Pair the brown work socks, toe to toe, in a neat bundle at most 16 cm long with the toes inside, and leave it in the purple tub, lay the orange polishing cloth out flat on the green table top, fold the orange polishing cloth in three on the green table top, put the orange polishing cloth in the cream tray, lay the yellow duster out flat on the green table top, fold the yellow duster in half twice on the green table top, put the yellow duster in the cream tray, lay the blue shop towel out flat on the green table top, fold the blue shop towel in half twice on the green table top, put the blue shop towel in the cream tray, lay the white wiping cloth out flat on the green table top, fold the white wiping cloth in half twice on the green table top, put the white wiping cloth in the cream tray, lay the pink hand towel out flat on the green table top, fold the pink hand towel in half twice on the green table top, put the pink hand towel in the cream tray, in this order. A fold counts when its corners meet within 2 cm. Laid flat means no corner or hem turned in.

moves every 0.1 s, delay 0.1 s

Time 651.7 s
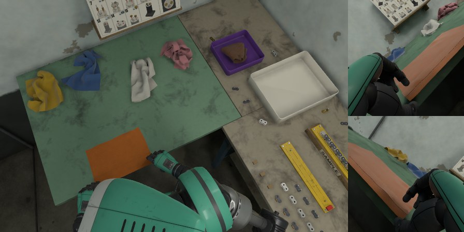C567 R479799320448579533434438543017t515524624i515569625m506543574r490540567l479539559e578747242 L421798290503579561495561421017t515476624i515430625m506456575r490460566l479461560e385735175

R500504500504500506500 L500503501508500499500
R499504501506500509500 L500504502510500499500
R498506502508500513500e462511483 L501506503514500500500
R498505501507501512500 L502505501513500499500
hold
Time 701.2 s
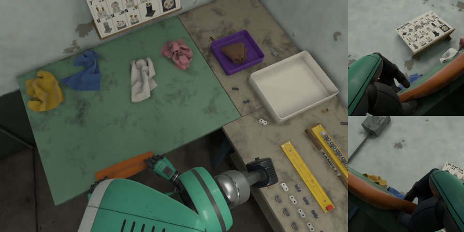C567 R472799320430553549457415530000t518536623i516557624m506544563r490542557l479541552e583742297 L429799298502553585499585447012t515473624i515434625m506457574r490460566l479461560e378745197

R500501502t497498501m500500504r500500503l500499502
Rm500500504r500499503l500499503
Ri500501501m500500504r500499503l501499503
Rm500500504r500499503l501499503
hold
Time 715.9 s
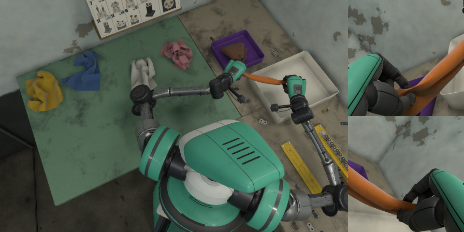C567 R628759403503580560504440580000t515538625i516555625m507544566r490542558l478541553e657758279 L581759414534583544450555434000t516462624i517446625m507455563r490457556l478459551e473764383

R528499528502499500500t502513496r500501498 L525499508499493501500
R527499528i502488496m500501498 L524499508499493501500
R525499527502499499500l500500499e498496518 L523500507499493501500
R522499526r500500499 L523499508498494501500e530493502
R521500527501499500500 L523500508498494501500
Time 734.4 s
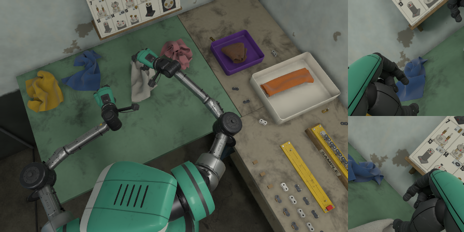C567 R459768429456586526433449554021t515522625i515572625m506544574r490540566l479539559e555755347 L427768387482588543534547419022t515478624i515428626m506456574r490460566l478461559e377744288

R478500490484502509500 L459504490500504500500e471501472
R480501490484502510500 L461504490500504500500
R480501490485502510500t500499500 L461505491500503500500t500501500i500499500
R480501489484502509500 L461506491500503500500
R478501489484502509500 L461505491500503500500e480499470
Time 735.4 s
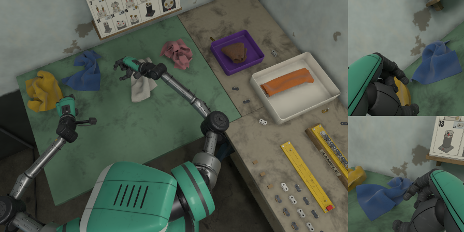C567 R436769416430570485451468581023t515520625i515573625m506544574r490540566l479539559e543761350 L387773378486588545525547415023t515479624i515427626m506456574r490460566l478461559e357745259

R480503490484502509500t500499500 L460505490500503500500t501501500i500499500
R479502489485502509500 L460504490500503500500
R479502489484502510500e490506501 L460505490500503500500t500501500
R479502489484502510500 L460505491500504500500
R480502490485502509500 L463505491
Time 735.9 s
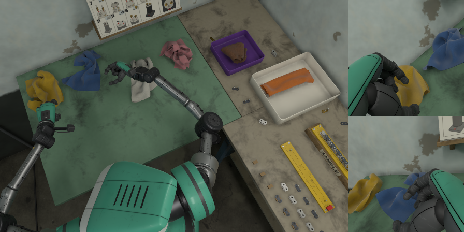C567 R425770410419551470457485589024t515520625i515574625m506544574r490540566l479539559e538764350 L367776373489588546520547414024t515480624i515426626m506456574r490460566l478461559e353744247

R487501493491501506500 L476502494501502500500
R495500497
hold
L501499500
hold
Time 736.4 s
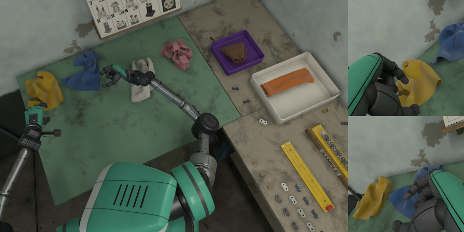C567 R420770408416541466459492591024t515520625i515574625m506544574r490540566l479539559e536766350 L359777371490588547518548414024t515480624i515426626m506456574r490460566l478461559e352744243

hold
hold
R500500499 L499500499
R499500499
hold
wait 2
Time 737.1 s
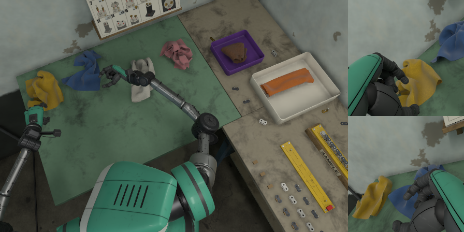C567 R420770408416542466459492591024t515520625i515574625m506544574r490540566l479539559e536766350 L358777371490588546518548414024t515480624i515426626m506456574r490460566l478461559e352744243

L505506509502498500500i500501500
L509512518505496501500t500498500i500502500e504511517
L511517523507495502500t500499500i500501500
L510516522508495502500i500501500
L509515519508495502500t500499500
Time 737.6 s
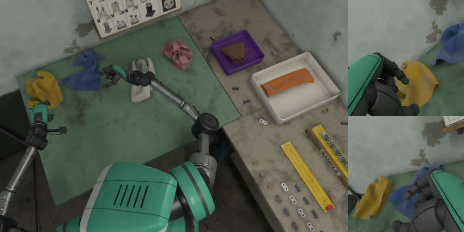C567 R420770408416542466459492591024t515520625i515574625m506544574r490540566l479539559e536766350 L361782378486585552521553418023t515479624i515427626m506456574r490460566l478461559e354750251

L508514517508495502500t500499500i500502500
L505513515507495502500t500495499i500506499m500500499
L504513514507495502500t500499500i500501500m501500500
L501511512506496502500
L500510511505497502500i499498500m500500501
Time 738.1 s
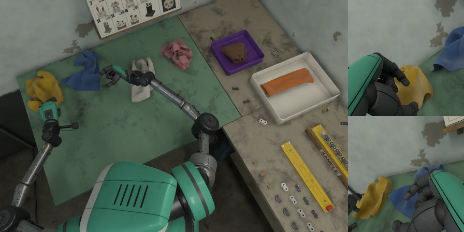C567 R420770408416542466459492591024t515520625i515574625m506544574r490540566l479539559e536766350 L364789386479577560526564427019t515477624i516430626m506456574r490460566l478461559e359760257

L499508510503498502500
L500508509503498501500
L500508508503498501500
L500508507503498501500
L499507506503498502500
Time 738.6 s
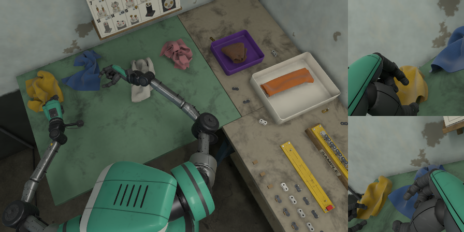C567 R420770408416542466459492591024t515520625i515574625m506544574r490540566l479539559e536766350 L363793391475573563527568432020t515478624i515429625m506456575r490460566l478461559e363766261

L499505505503498501500
L499504503502499501500e503502503
hold
hold
hold
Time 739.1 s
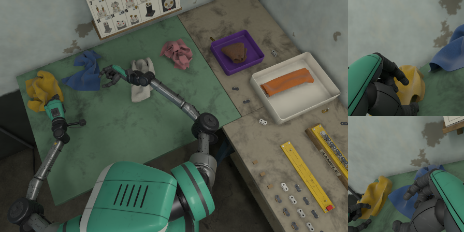C567 R420770408416542466459492591024t515520625i515574625m506544574r490540566l479539559e536766350 L363795393473571565527571435020t515477624i515429625m506456575r490460566l478461559e364767263

L499499503
L498499507
L497500509t500501500
L497500508
L497500508
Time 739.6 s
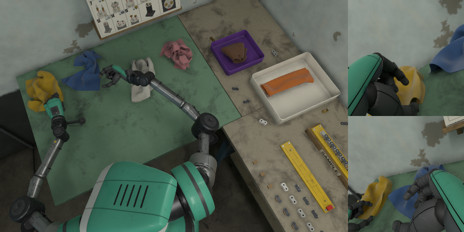C567 R420770408416542466459492591024t515520625i515574625m506544574r490540566l479539559e536766350 L362795396473571565527571435020t515477624i515429625m506456575r490460566l478461559e366767265

L497500508
L497500509
L498500508
L498499505
hold
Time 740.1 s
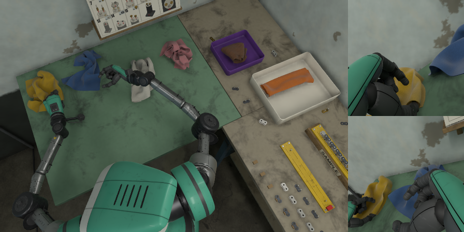C567 R420770408416542466459492591024t515520625i515574625m506544574r490540566l479539559e536766350 L360795400473571565527571435020t515477624i515429625m506456575r490460566l478461559e368767269

hold
L501500500
hold
L501500499t500499500i500501500
L501501497t501495499i501505499m500500499r500500499
L501502496t501491498i501510498m500500497r500500497l501499497
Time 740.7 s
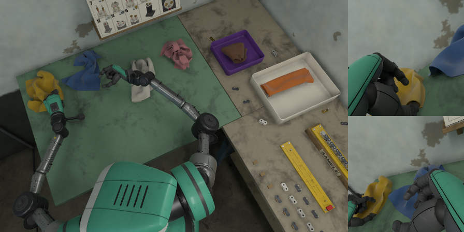C567 R420770408416542466459492591024t515520625i515574625m506544574r490540566l479539559e536766350 L361795400473571565527571435018t515476624i515430625m506456574r490460566l478461559e367767269

L502502495t501490498i501511498
L502501496t500494499i500506499m500500497r500500497
L502501496t499503502i499498502m500500502r500500503l500501503
L501501497t499499502i499498502
L501502497t500500501i500501501m500500503
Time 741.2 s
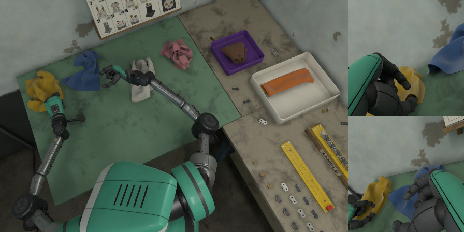C567 R420770408416542466459492591024t515520625i515574625m506544574r490540566l479539559e536766350 L362796398473571565527571435008t515470624i515436625m506456573r490460565l479461559e367768267

L501501498t500496500i501505500
Lt500499500i500502500
Lt500495499i500504499m500500499r500500499l500499499
Lt500491497i501508497m500500497r500500497l500500498
Lt501489497i502510497l501500497
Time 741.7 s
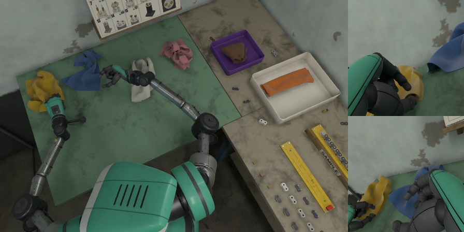C567 R420770408416542466459492591024t515520625i515574625m506544574r490540566l479539559e536766350 L362797397473571565527571435000t515463623i516444624m506456573r490460565l479461559e367768267

L500500499m500500497r500500497l501499497
Lm500500497r500500497l501499497
Lm500500497r500500497
Lt501494498i501506498m500500497r500500497l500500498
Lm500500497r500500497l500500498
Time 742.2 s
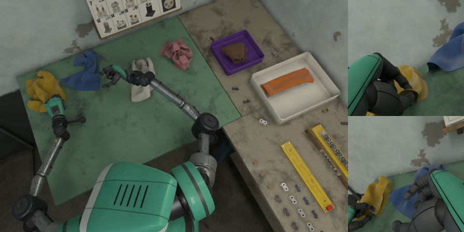C567 R420770408416542466459492591024t515520625i515574625m506544574r490540566l479539559e536766350 L362797397473571565527571435000t515460623i517446624m506456568r490460560l479460554e367768266

Lt501493498m500500497l500500498
Li500506498m500500497r500499498l500499498
Lm500500497r500499498
Li501507498m500499498l500499499
Lr500499499l500499499
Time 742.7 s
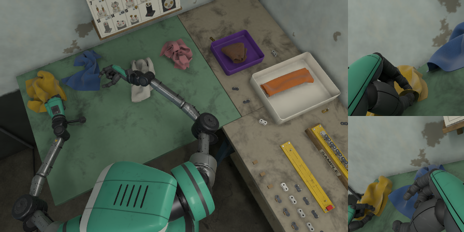C567 R420770408416542466459492591024t515520625i515574625m506544574r490540566l479539559e536766350 L362797397473571565527571435000t515461623i517446624m507455563r490459557l478459551e367768266

Lt501492498m500499499
Li501507497r499499499
Lr499499499
Lt501491497i501508497
Lt501492497
Lr500499500
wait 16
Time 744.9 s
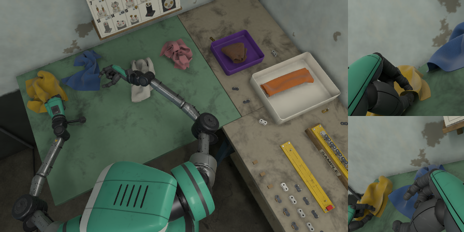C567 R420770408416542466459492591024t515520625i515574625m506544574r490540566l479539559e536766350 L362797397473571565527571435000t514460623i517446624m507455563r490457556l478458551e367768266

hold
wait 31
L500498500
L501495499
L501492499
L501489498
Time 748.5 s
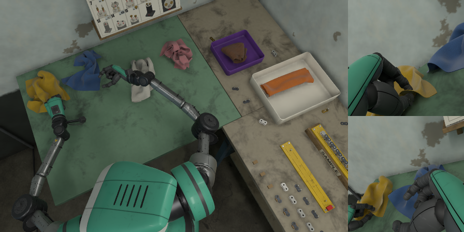C567 R420770408416542466459492591024t515520625i515574625m506544574r490540566l479539559e536766350 L362796397473571565527571435000t513460623i517447624m507455563r490457556l478458551e366768266

L502487497e495491499
L502485497
L502484497
L503484496
L505482495
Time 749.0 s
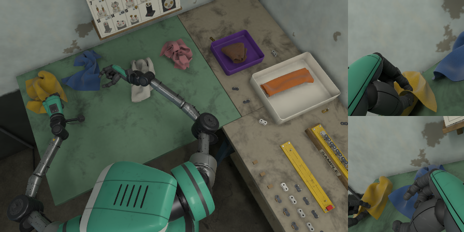C567 R420770408416542466459492591024t515520625i515574625m506544574r490540566l479539559e536766350 L363789396473571565527571435000t513460623i517447624m507455563r490457556l478458551e364764265

L506480494
L506478493
L508476492
L510474492
L511473491e494487496
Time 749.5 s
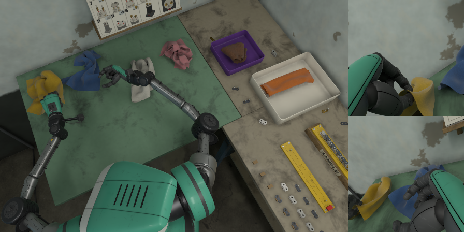C567 R420770408416542466459492591024t515520625i515574625m506544574r490540566l479539559e536766350 L366778392473571565527571435000t513460623i517446624m507455563r490457556l478458551e361760263

L513472489
L514470488
L514472488
L509481493
L503492497
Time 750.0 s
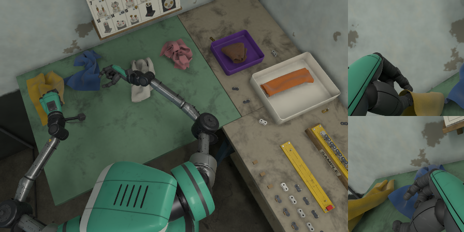C567 R420770408416542466459492591024t515520625i515574625m506544574r490540566l479539559e536766350 L373765387473571565527571435000t513460623i517447624m507455563r490457556l478458551e359755261

hold
hold
hold
hold
hold
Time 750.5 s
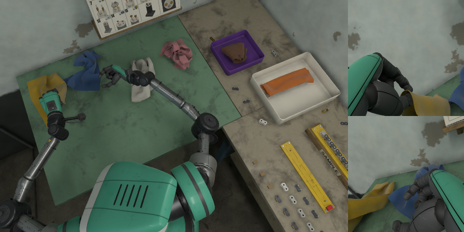C567 R420770408416542466459492591024t515520625i515574625m506544574r490540566l479539559e536766350 L373764387473571565527571435000t513460623i517447624m507455563r490457556l478458551e359754261

hold
hold
hold
hold
hold
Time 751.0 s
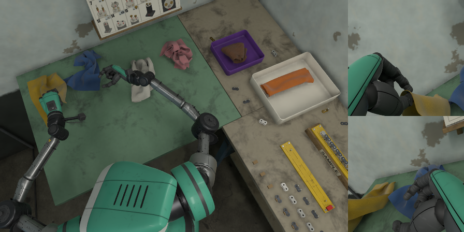C567 R420770408416542466459492591024t515520625i515574625m506544574r490540566l479539559e536766350 L373764387473571565527571435000t513460623i517447624m507455563r490457556l478458551e359754261

hold
hold
hold
hold
hold
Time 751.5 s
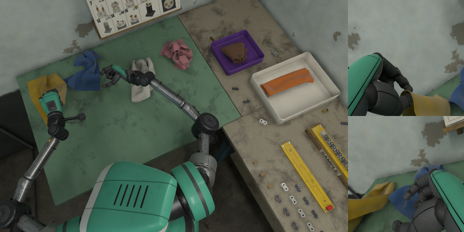C567 R420770408416542466459492591024t515520625i515574625m506544574r490540566l479539559e536766350 L373764387473571565527571435000t513460623i517447624m507455563r490457556l478458551e359754261

hold
hold
hold
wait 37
R501497499 L500498500
R501492499e497500497 L501492499e504504499
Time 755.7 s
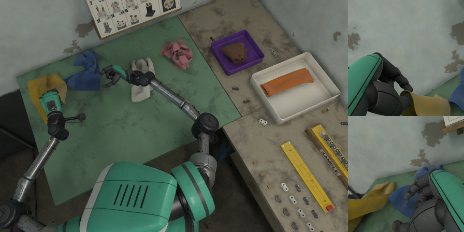C567 R420770408416542466459492591024t515520625i515574625m506544574r490540566l479539559e536766350 L373764387473571565527571435000t513460623i517447624m507455563r490457556l478458551e359754261

R501484499e493497493 L501484499501500500500e509506498
R500476499e489490490 L501476498e513502497
R500471498501500500500e488484490 L500472498e515498498
R500469499e488481490 L500469499e516495500
R500473500e489481491 L501474500e515492500
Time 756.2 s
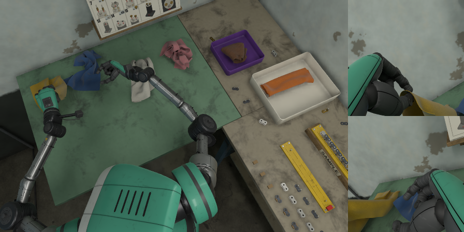C567 R420757407416542466459491591024t515520625i515574625m506544574r490540566l479539559e531760346 L373751386473570566527571435000t513460623i517447624m507455563r490457556l478458551e365755260

R500477500e491480492 L500477500e513489499
R500480500e492480492 L500479500e512488499
R500479500e491480492 L500478500e512487499
R500479500e491479492 L501479500e512487499
R500480500e491479492 L500480500e512486499
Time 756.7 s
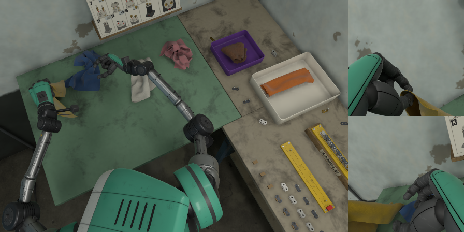C567 R420746407416542466459491591024t515520625i515574625m506544574r490540566l479539559e527750342 L373740387473570566527571435000t513460623i517447624m507455563r490457556l478458551e371748260

R500479500e492478493 L500480500e512486499
R500480500e491478493 L500480500e513487500
R500480500e491478493 L500480500e514487500
R500481500e490478492 L500481500e515488501
R500483500499500500500e489479492 L499484500e516489500
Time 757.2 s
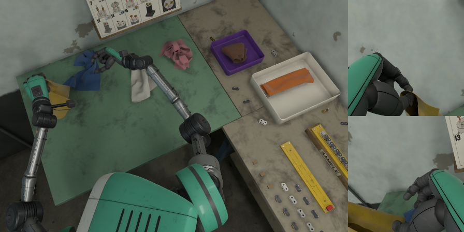C567 R420736407416542466459491591024t515520625i515574625m506544574r490540566l479539559e522739338 L373730387473570566527571435000t513460623i517447624m507455563r490457556l478458551e378741260

R500490500e489484492 L500489500e517495501
R499496500 L500496501e515502502
L500501501
hold
R500499501
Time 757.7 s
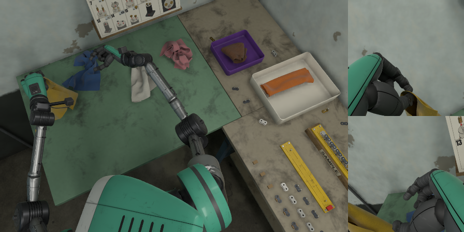C567 R420734408416541465459492591024t515520625i515574625m506544574r490540566l479539559e519735336 L373728387473570566527571435000t513460623i517447624m507455563r490457556l478458551e383741260

L500497499
hold
hold
L500499500499500500500
hold
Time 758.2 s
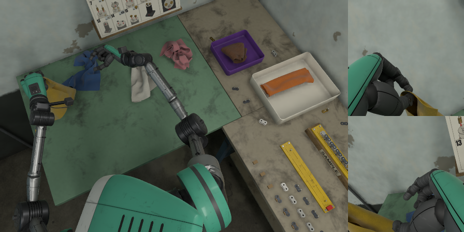C567 R420734408416542466459492591024t515520625i515574625m506544574r490540566l479539559e519735336 L373728387473570565527571435000t513460623i517447624m507455563r490457556l478458551e383741260

R501501498 L501497499
R503509492498499500500 L507488495500501500500
R505517487497499501500 L512478491500503500500
R505521484497498502500 L514473489500504500500
R505522483497498502500 L514473488500504500500
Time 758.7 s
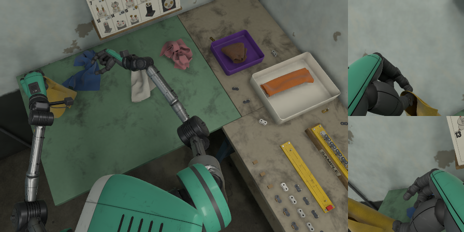C567 R422740403416540463458495591024t515520625i515574625m506544574r490540566l479539559e522739333 L376721384475571566525571434000t513460623i517447624m507455563r490457556l478458551e381739259

R505522482496498502500 L514474489500503500500
R505522483496498502500 L514474489500503500500
R505521483496498501500 L514474490500504500500
R505519485497498501500 L512476490500504500500
R503512490498499501500 L508485494
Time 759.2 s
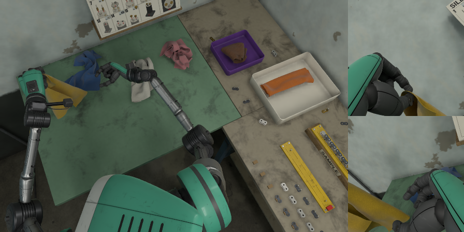C567 R424750395416535458455499589024t515520625i515574625m506544574r490540566l479539559e527747328 L383709379479571567521571433000t513460623i517447624m507455563r490457556l478458551e379736259

hold
L501499500
hold
hold
hold
